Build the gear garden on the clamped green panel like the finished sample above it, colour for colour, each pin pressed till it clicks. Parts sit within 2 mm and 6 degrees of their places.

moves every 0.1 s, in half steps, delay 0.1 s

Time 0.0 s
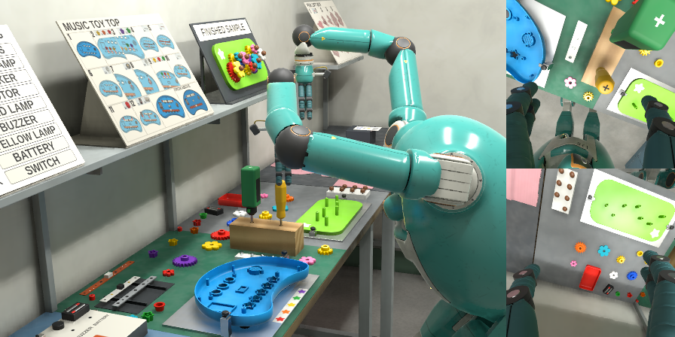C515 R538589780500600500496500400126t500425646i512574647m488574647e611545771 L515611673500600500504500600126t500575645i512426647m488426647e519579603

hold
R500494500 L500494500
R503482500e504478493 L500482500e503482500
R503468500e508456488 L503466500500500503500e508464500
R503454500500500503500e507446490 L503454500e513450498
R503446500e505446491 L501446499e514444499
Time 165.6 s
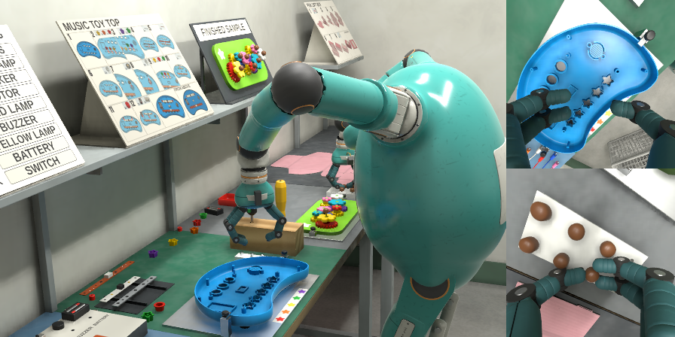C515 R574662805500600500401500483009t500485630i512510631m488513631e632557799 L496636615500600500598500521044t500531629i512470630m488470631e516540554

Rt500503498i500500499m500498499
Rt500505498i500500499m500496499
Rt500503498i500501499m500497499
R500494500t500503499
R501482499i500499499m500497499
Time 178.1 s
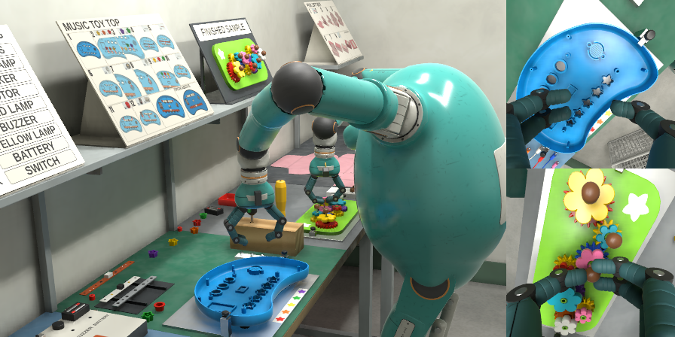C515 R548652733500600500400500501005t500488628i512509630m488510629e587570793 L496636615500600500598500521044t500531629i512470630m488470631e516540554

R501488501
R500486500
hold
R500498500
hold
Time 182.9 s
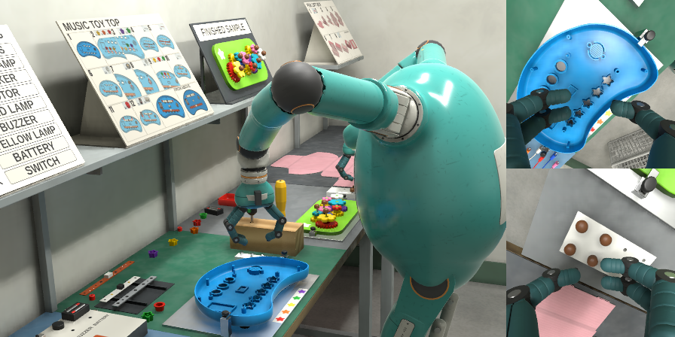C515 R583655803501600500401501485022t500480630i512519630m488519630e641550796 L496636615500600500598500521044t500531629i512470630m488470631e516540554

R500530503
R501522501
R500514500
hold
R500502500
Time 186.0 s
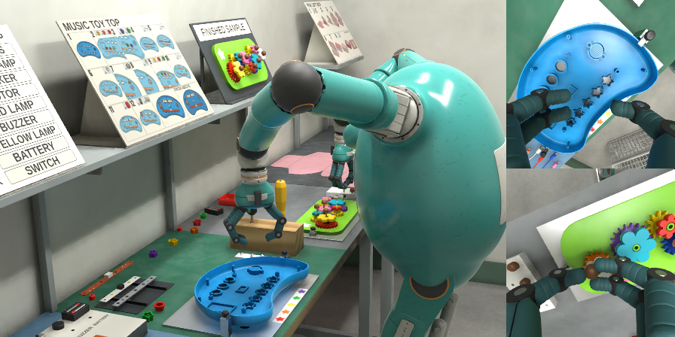C515 R566649759500600500439500421005t500487629i512512631m488506629e622556800 L496636615500600500598500521044t500531629i512470630m488470631e516539554

R463494392499450499500e385528486
R468500411499464501500e400528478
R478508439499478501500i500495497
R489510468500490500500
R497506489
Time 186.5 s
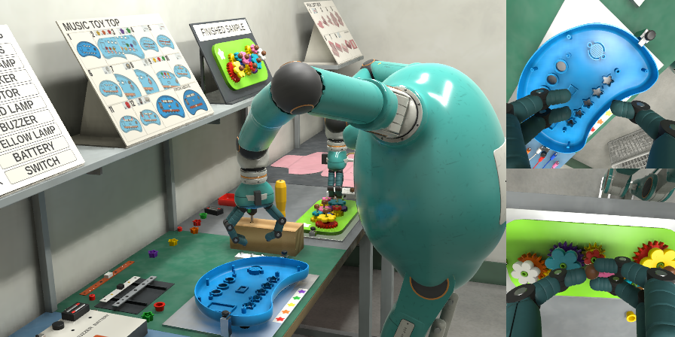C515 R558649736500600500472500404005t500487629i512512631m488506629e596564796 L496636615500600500598500521044t500531629i512470630m488470631e516540554

hold
Rt500504498
hold
R499502501
R499506504
R499508504
R497510503
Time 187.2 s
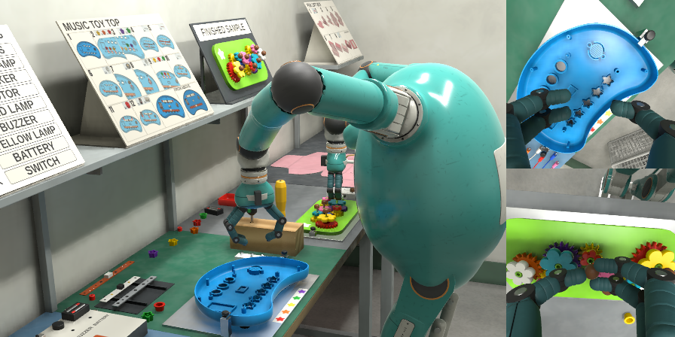C515 R558650736500600500472500404005t500487629i512512631m488506629e594565796 L496636615500600500598500521044t500531629i512470630m488470631e516540554

R499510501
R501510501
R503510500
R501510499
R500512500
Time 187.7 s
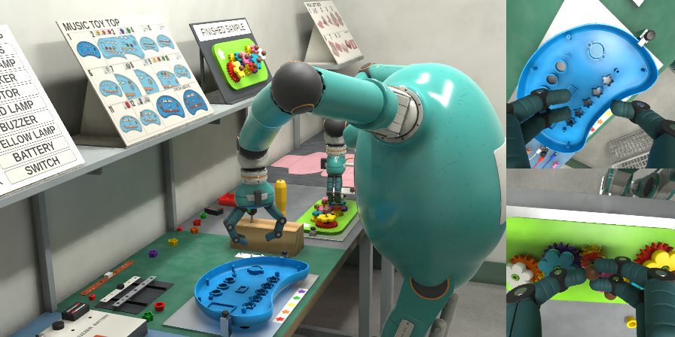C515 R558652736500600500472500404004t500487628i512512630m488506629e594567796 L496636615500600500598500521044t500531629i512470630m488470631e516540554

hold
hold
hold
R500500503
R500492503
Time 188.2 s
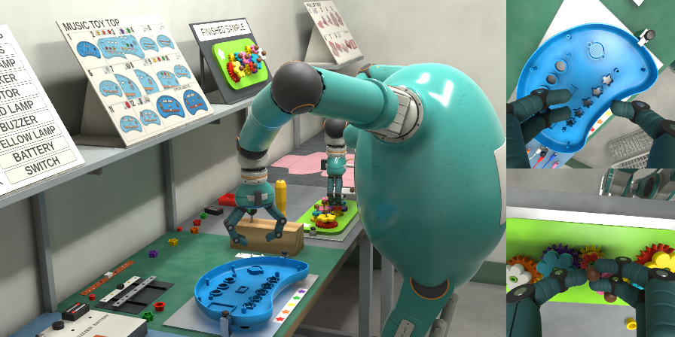C515 R558652736500600500472500404003t500488627i512512630m488505629e594567796 L496636615500600500598500521044t500531629i512470630m488470631e516540554

R500488503
R501486501
Rt500503499i500493497
hold
hold
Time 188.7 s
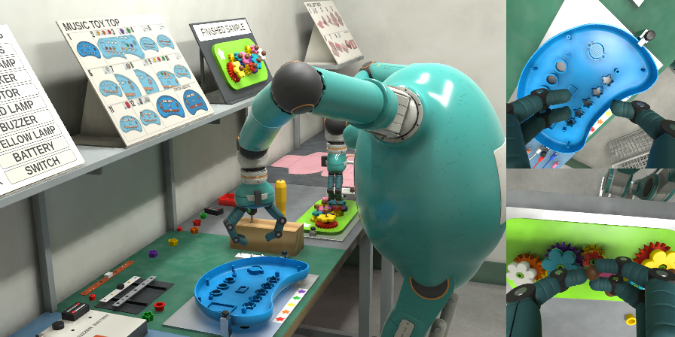C515 R558650736500600500472500404004t500488628i512512630m488506629e595565796 L496636615500600500598500521044t500531629i512470630m488470631e516540554

R499502499
R500504497
R500508497
R499508499
R500508500
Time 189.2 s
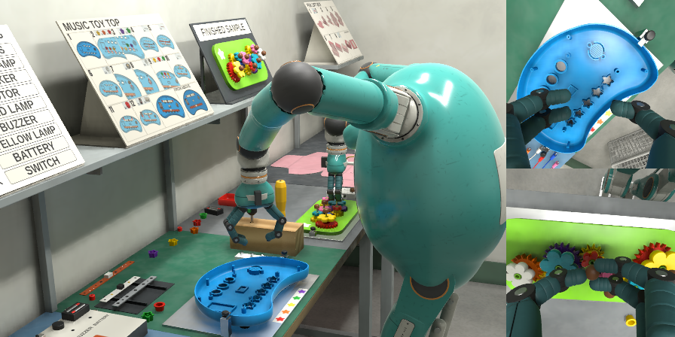C515 R558651736500600500472500404004t500488629i512512630m488506629e594566796 L496636615500600500598500521044t500531629i512470630m488470631e516540554

R500508500
R499510499
R499510499
R500508500
hold
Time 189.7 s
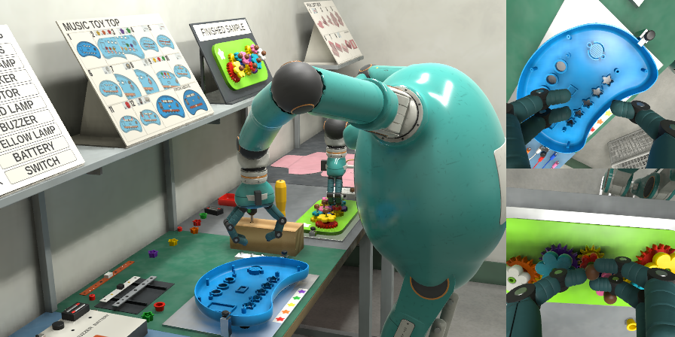C515 R558653736500600500472500404004t500487629i512512630m488506629e594568796 L496636615500600500598500521044t500531629i512470630m488470631e516540554

hold
hold
R499502501t500501500i500497499
R499500501t500500501i500499500
Rt500499500i500501500m500502500
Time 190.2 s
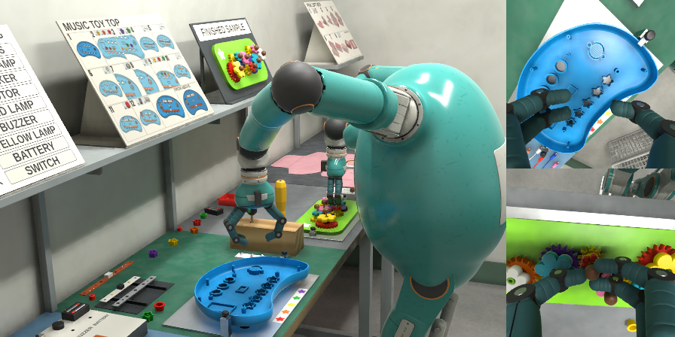C515 R558653736500600500472500404004t500487629i512512630m488505629e594568796 L496636615500600500598500521044t500531629i512470630m488470631e516540554

R500498500t500497500i500503500m500503500
R500496500t500496500i500504500m500505500
R500494500t500493500i500507500m500512500
R500488500t500496500m500511501
R502480504500498500500i500503500
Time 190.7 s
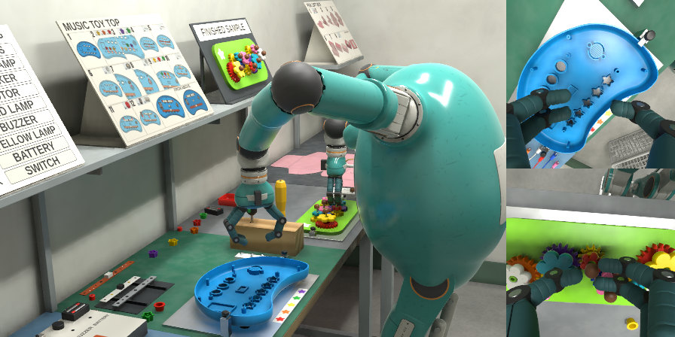C515 R558652736500600500472500404017t500481629i512518630m488513629e594567796 L496636615500600500598500521044t500531629i512470630m488470631e516540554

R511474515500496500500
R521476530500494500500
R536488561500484500500
R550500587500476500500
R555512605500470500500
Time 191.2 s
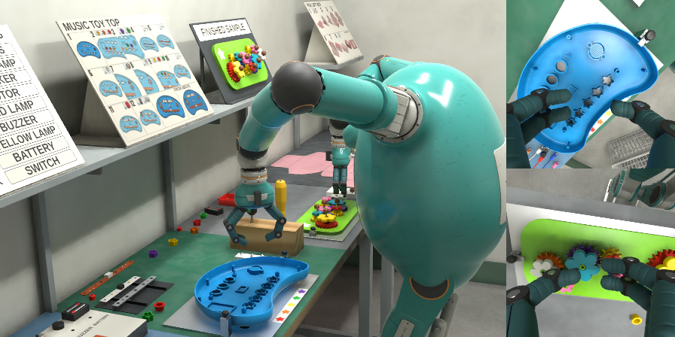C515 R564647746500600500481500402022t500480629i512520630m488519630e605561799 L496636615500600500598500521044t500531629i512470630m488470631e516540554

R553520614500464500500
R551520618500460500500
R553514620500462500500
R551510613501466499500
R545510599501472499500
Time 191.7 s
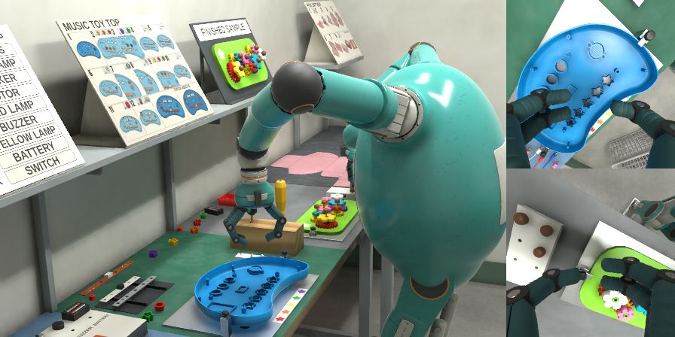C515 R579651777500600500514500401022t500480629i512520630m488519630e635551798 L496636615500600500598500521044t500531629i512470630m488470631e516540554

R533514571500482500500
R520516546500490500500
R509512522
hold
R500500500
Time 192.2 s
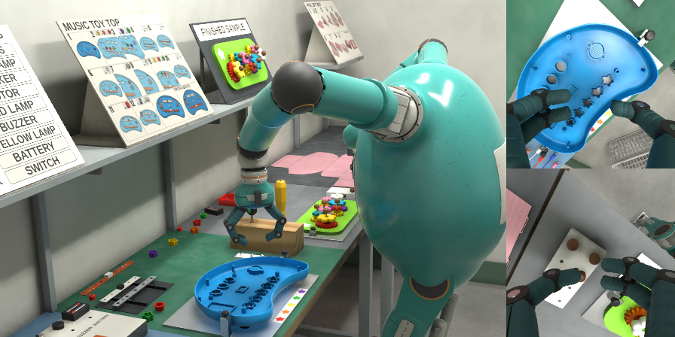C515 R585655792500600500526500403022t500480629i512520630m488519630e643549795 L496636615500600500598500521044t500531629i512470630m488470631e516540554

hold
R501500496
R505498483
R511498467
R516498444
R518498427
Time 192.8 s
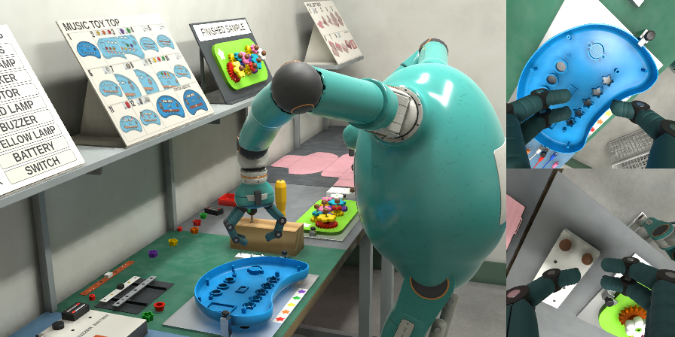C515 R587654788500600500526500403022t500480629i512520630m488519630e644548795 L496636615500600500598500521044t500531629i512470630m488470631e516540554

R514500434
R508500453
R503500476
hold
R500500500500498500500
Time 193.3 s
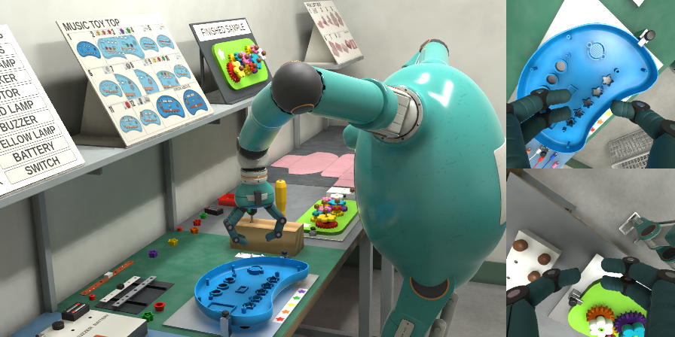C515 R590654774500600500526500403022t500480629i512520630m488519630e644549795 L496636615500600500598500521044t500531629i512470630m488470631e516540554

hold
R500500503
R498500517
R494498533
R491498554500498500500
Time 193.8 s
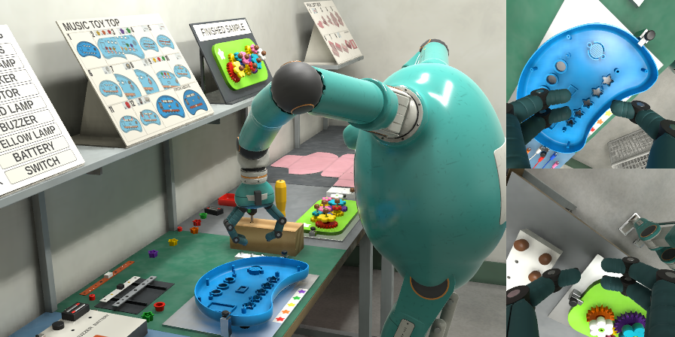C515 R589654775500600500527500404022t500480629i512520630m488519630e644549795 L496636615500600500598500521044t500531629i512470630m488470631e516540554

R489500571500496500500
R488500566
R490498546
R495498523
hold
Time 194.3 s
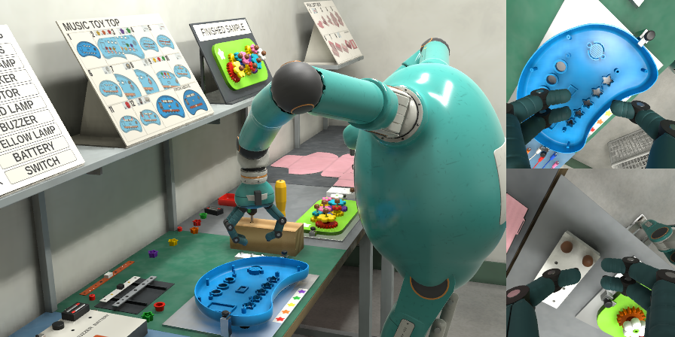C515 R587654790500600500528500404022t500480629i512520630m488519630e645548795 L496636615500600500598500521044t500531629i512470630m488470631e516540554

hold
hold
R501516499e487500505
R500530497
R500532497
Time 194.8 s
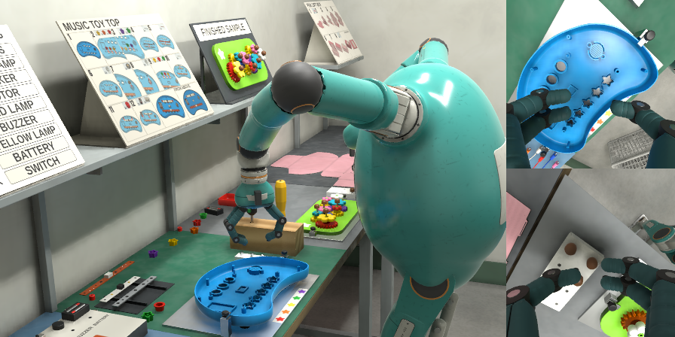C515 R587656791500600500528500404022t500480629i512520630m488519630e643548795 L496636615500600500598500521044t500531629i512470630m488470631e516539554

R506530497
R503522497
R500516497
hold
R500502500
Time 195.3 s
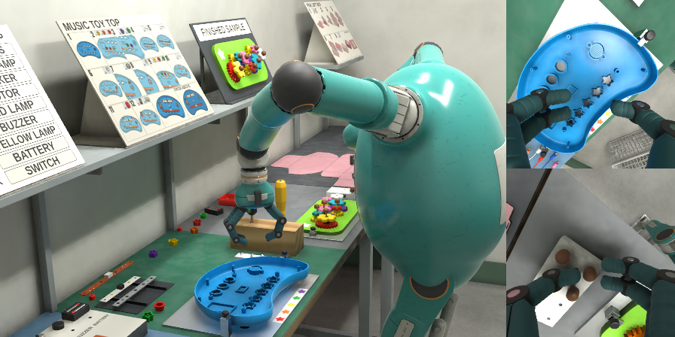C515 R587662790500600500528500404022t500480629i512520630m488519630e640551797 L496636615500600500598500521044t500531629i512470630m488470631e516539554

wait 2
Rt500506500i500495500m500496500
hold
Ri500495500m500496500
Rt500503500i500495500m500496500
Ri500495500m500496500
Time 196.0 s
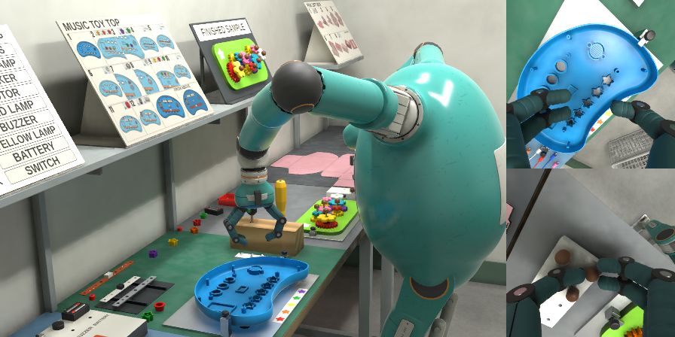C515 R587662790500600500528500404012t500486629i512515630m488515630e640551797 L496636615500600500598500521044t500531629i512470630m488470631e516539554

Rt500497500i500495500m500496500
Ri500495500m500496500
Ri500495500m500501500
Ri500495500
Rt500502500i500500499m500499500
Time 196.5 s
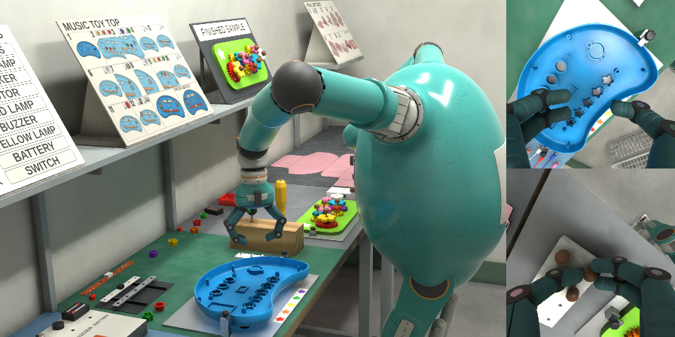C515 R587662790500600500528500404010t500483629i512508631m488512630e640551797 L496636615500600500598500521044t500531629i512470630m488470631e516539554

Rt500505498i500500498m500497499
Rt500504498i500501499
Rt500503499i500499500m500498500
R500494500i500497499
R499484501m500497499
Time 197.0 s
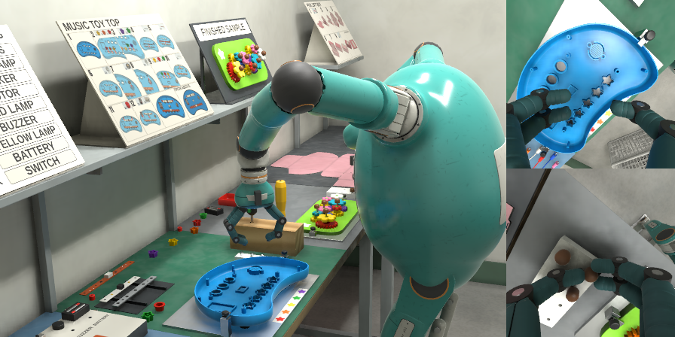C515 R587662790500600500528500404007t500485629i512508630m488511630e640551797 L496636615500600500598500521044t500531629i512470630m488470631e516539554

R496474499500498500500
R495468493t500503499i500497499
R485470478500496500500m500497499
R467474453500490500500
R452478428500482500500
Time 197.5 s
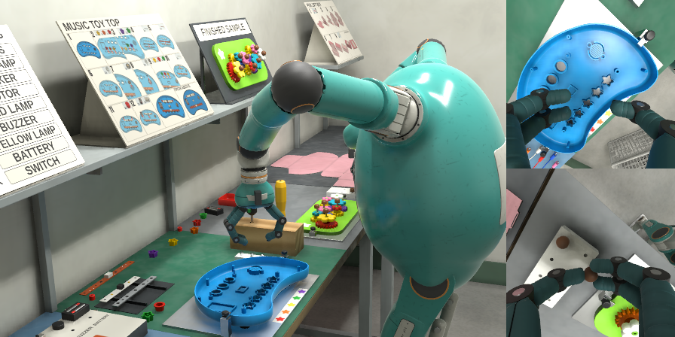C515 R585655787500600500531500405006t500485629i512507630m488510630e642549796 L496636615500600500598500521044t500531629i512470630m488470631e516539554

R440480409500474500500
R434482398500470500500
R432484394500470500500e399526513
R437484401500472500500e393522504
R446484412499476499500
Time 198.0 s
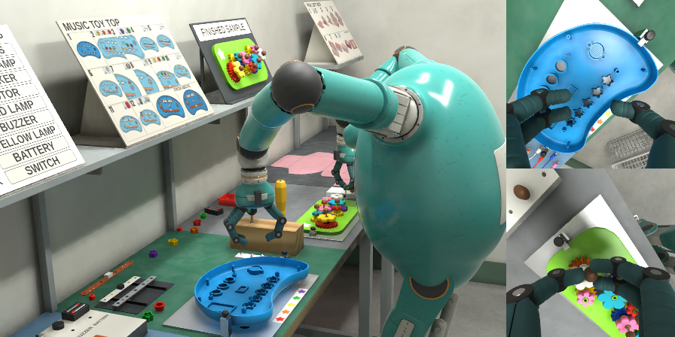C515 R567650761500600501554501416006t500485629i512507630m488510630e623554800 L496636615500600500598500521044t500531629i512470630m488470631e516539554

R462490432497484500500
R477502457499490501500
R491508478
hold
hold
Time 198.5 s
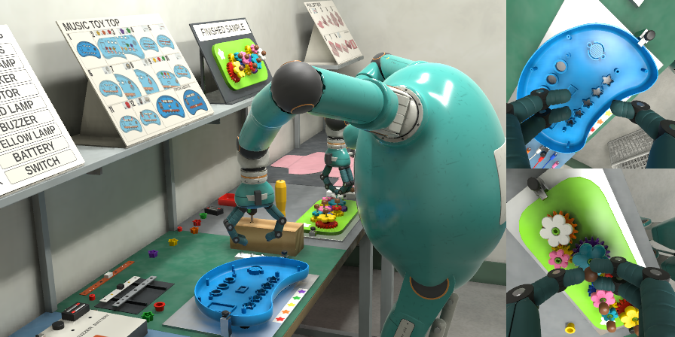C515 R560649747500600500563500422006t500485629i512507630m488510630e605559798 L496636615500600500598500521044t500531629i512470630m488470631e516539554

R500500500
hold
R500504500
R503508500
R504510501
R504510501
R501508501
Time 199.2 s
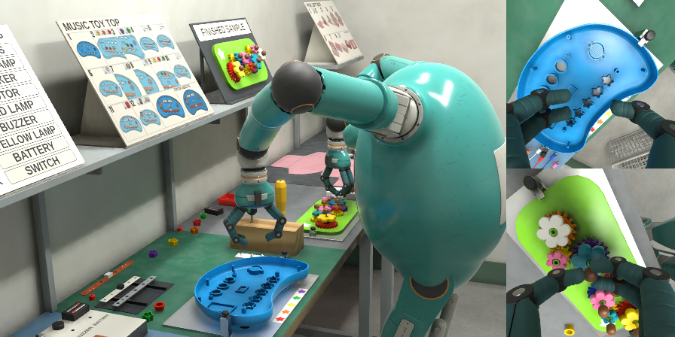C515 R560650747500600500563500422006t500485629i512507630m488510630e605560799 L496636615500600500598500521044t500531629i512470630m488470631e516539554

R500508500
R499508501
R499510501
R500508500
hold
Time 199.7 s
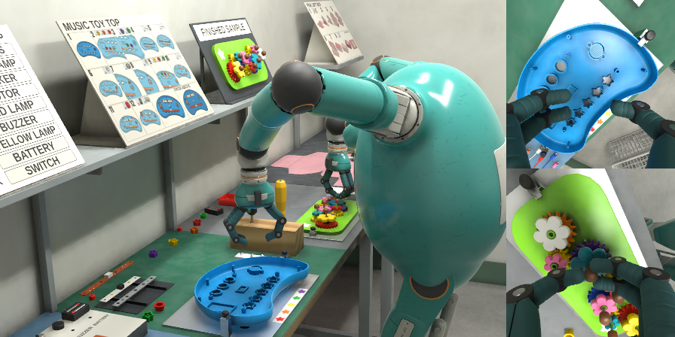C515 R560653748500600500563500422006t500485630i512507630m488510630e605561798 L496636615500600500598500521044t500531629i512470630m488470631e516539554

Rt500504498m500497498
hold
Rt500505497i500497499m500496498
Rt500502499i500499500m500498500
R500500500t500500501i500500501m500500501
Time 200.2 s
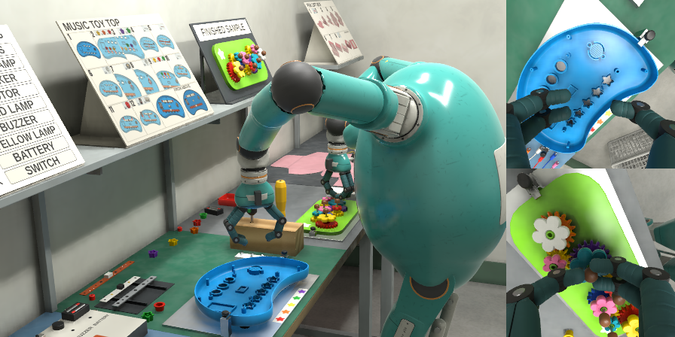C515 R560653748500600500563500422006t500486629i512507630m488509629e605562798 L496636615500600500598500521044t500531629i512470630m488470631e516539554

R500498500t500498500i500502500m500502500
Rt500497500i500503500m500503500
R500498500t500496500i500504500m500504500
R501496499t500494500i500511500m500508500
R501490499t500497500i500509500
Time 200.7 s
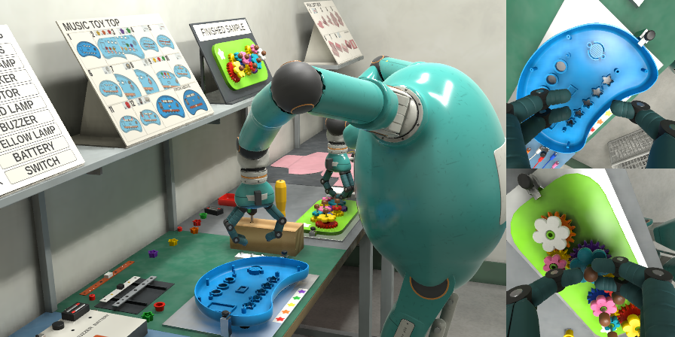C515 R560653748500600500563500422012t500482630i512510631m488512630e605561799 L496636615500600500598500521044t500531629i512470630m488470631e516539554

R501482499
R503476508500502500500
R509476525500506500500
R520484552500516500500
R534500584500528500500
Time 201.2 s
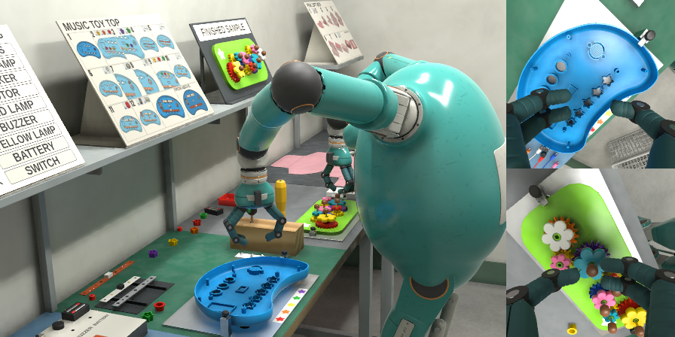C515 R562648750500600500561500421022t500479630i512519631m488519630e609558799 L496636615500600500598500521044t500531629i512470630m488470631e516539554

R544512609500540500500
R549518624500548500500
R549518627500548500500
R543516619501544499500
R534516596501534499500
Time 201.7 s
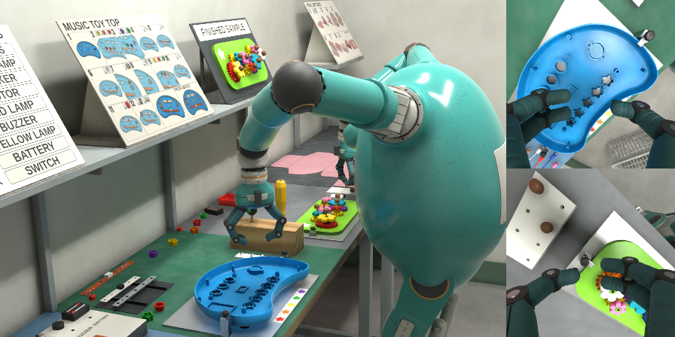C515 R573650779500600500528500404023t500479630i512519631m488519630e633551798 L496636615500600500598500521044t500531629i512470630m488470631e516539554

R521520566500520500500
R511516535
R503508511
hold
hold
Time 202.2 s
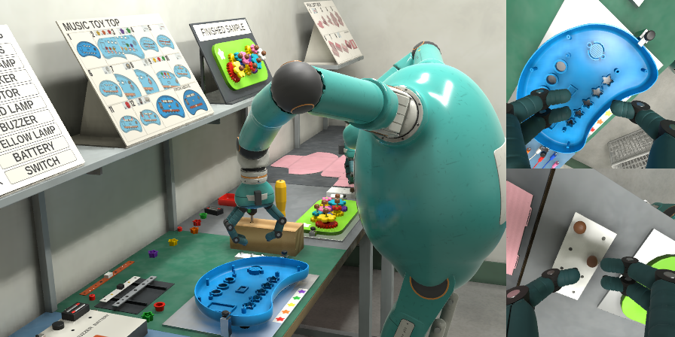C515 R579654795500600500512500401023t500479630i512519631m488519630e638551797 L496636615500600500598500521044t500531629i512470630m488470631e516539554

hold
R501512499e490500502
R501526496
R500528497
R500524500
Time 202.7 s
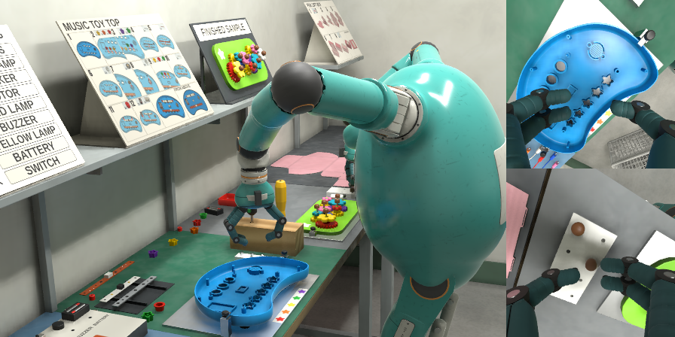C515 R579657794500600500512500401023t500479630i512519631m488519630e636551798 L496636615500600500598500521044t500531629i512470630m488470631e516540554

R500520500
R500514500
R500508500
hold
hold
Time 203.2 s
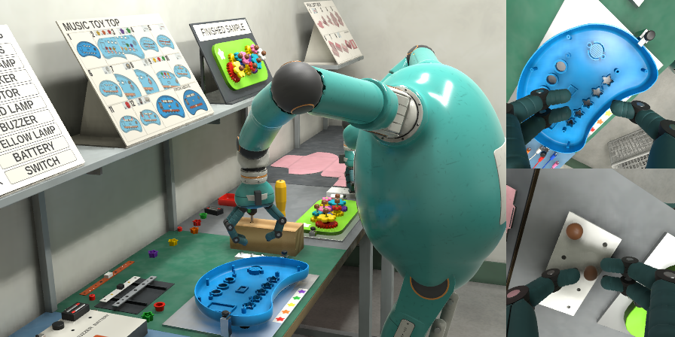C515 R579662794500600500512500401023t500479630i512519631m488519630e635554798 L496636615500600500598500521044t500531629i512470630m488470631e516540554

R500500500500502500500
hold
hold
Rt500505500i500495500m500496501
Rt500506500
Ri500495500m500495500
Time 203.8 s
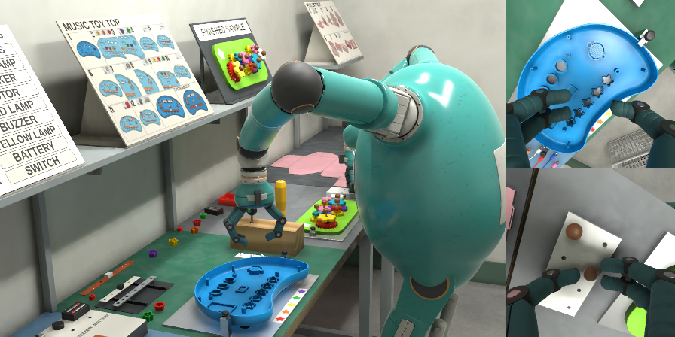C515 R579662794500600500511500401021t500480630i512518631m488518630e634554798 L496636615500600500598500521044t500531629i512470630m488470631e516540554

Rt500504500i500495500m500495500
Ri500495500m500495500
Rt500503500i500495500m500495500
Rt500498500i500495500m500500499
Rt500500499i500499499m500499499
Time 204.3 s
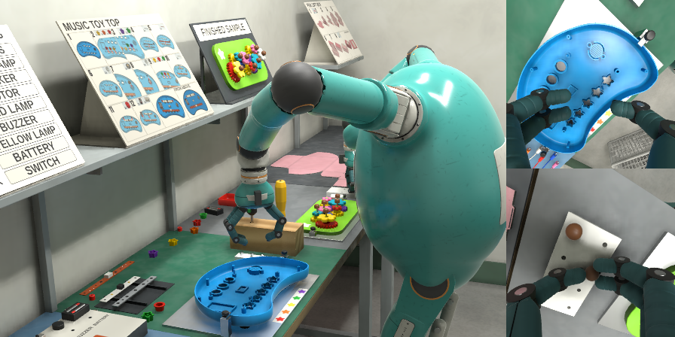C515 R579662794500600500511500401008t500486630i512511631m488512631e634554798 L496636615500600500598500521044t500531629i512470630m488470631e516540554

Rt500502498i500499499m500498499
Rt500504498i500498498m500496499
Rm500497499
R500498500m500497499
R500488500
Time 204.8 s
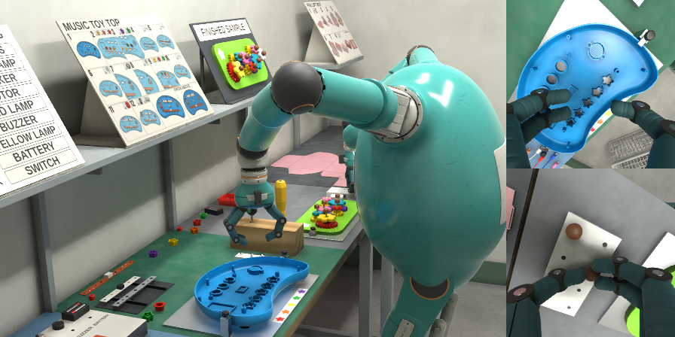C515 R579662794500600500511500401007t500486629i512509630m488511631e634554798 L496636615500600500598500521044t500531629i512470630m488470631e516540554

R499476499
R493466493t500503498m500496498
R485460484500504500500t500504498i500497499
R466456455500512500500
R447456424500520500500
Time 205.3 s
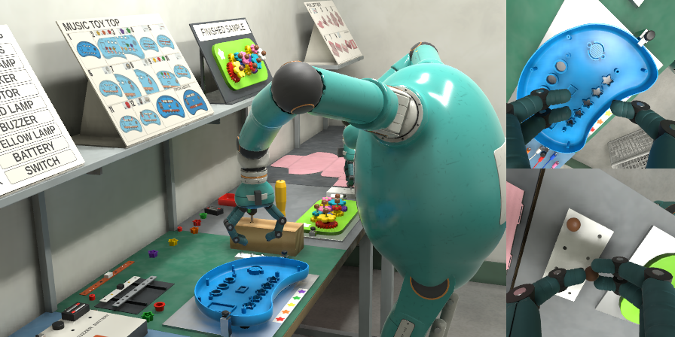C515 R577655792500600500510500400006t500486629i512509630m488511631e636551798 L496636615500600500598500521044t500531629i512470630m488470631e516540554

R437470403500526500500
R434484395500530500500e413518509
R434490398500530500500m500495498e401520504
R437492409500524500500e404522498
R456502435499516499500m500495497
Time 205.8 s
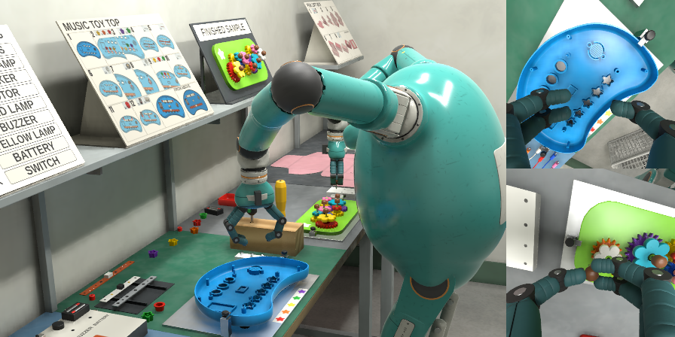C515 R560648767500600501486501401006t500486629i512509630m488511631e618554800 L496636615500600500598500521044t500531629i512470630m488470631e516540554

R477510460499510499500
R492508482
R498504496499500501500
hold
hold
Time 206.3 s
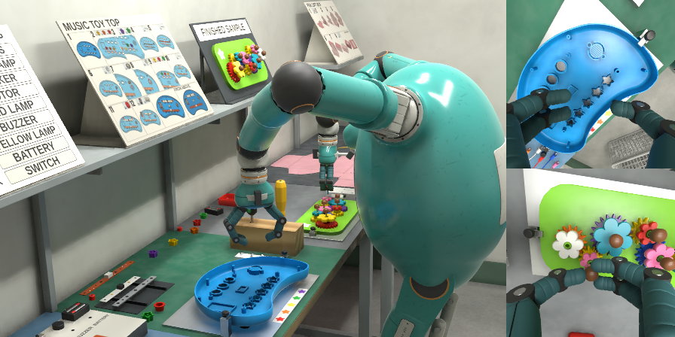C515 R554649757500600500478500402006t500486629i512509630m488510631e607558799 L496636615500600500598500521044t500531629i512470630m488470631e516539554

R496502499
R491506498
R494506497
R496506499
R497508500
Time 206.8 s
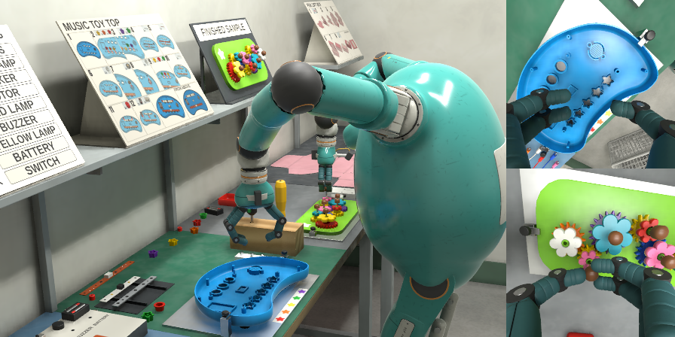C515 R553649757500600500478500402006t500486629i512509630m488510631e606559799 L496636615500600500598500521044t500531629i512470630m488470631e516539554

R499508501
R499508501
R500510500
R501510501
R503512503
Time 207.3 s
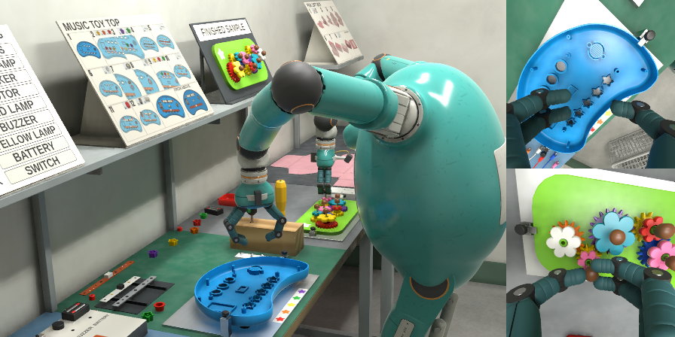C515 R552651757500600500478500402006t500487629i512508630m488510630e605560799 L496636615500600500598500521044t500531629i512470630m488470631e516539554

hold
R503510500
hold
hold
R501500501
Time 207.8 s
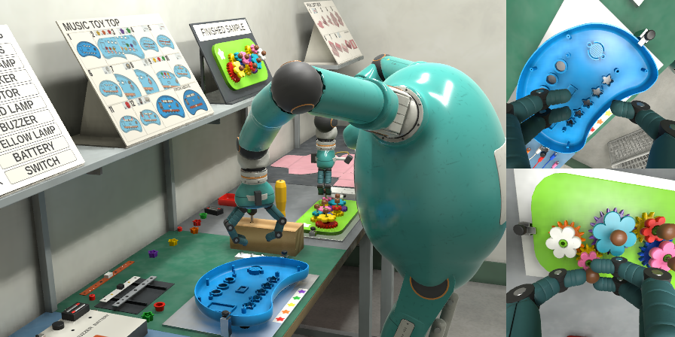C515 R552652757500600500478500402005t500487627i512508630m488510629e605560799 L496636615500600500598500521044t500531629i512470630m488470631e516539554

R501494501t500502501
R501490501
R501488501
R501490501
R500496500
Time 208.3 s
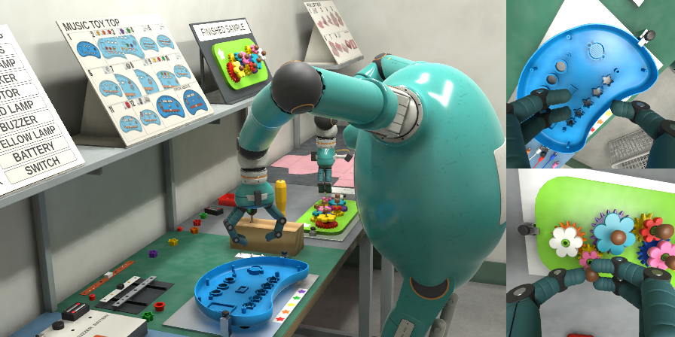C515 R553650758500600500478500402006t500486629i512508631m488510630e606559799 L496636615500600500598500521044t500531629i512470630m488470631e516540554

hold
hold
R500504500
R500508500
R499510499
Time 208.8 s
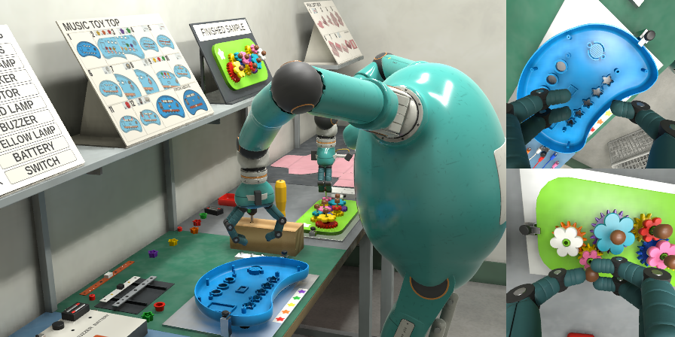C515 R553650758500600500478500402006t500486629i512508631m488510630e606559799 L496636615500600500598500521044t500531629i512470630m488470631e516539554

R497508500
R500508500
R500508500
R501512499
R501516499
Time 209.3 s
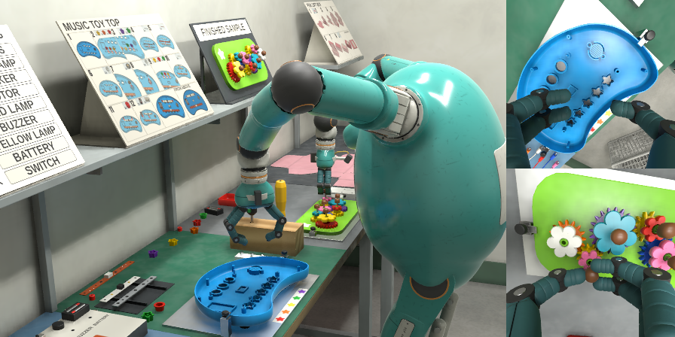C515 R552652757500600500478500402005t500487629i512508630m488509629e605560799 L496636615500600500598500521044t500531629i512470630m488470631e516539554

hold
hold
hold
R503502500
R504498498
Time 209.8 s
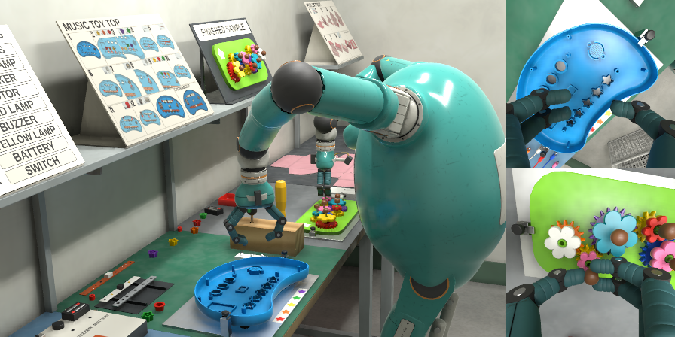C515 R552653757500600500478500402005t500486629i512508629m488509628e605561799 L496636615500600500598500521044t500531629i512470630m488470631e516539554

R503494500
R501490501
R501492501
hold
Rt500505498m500498499
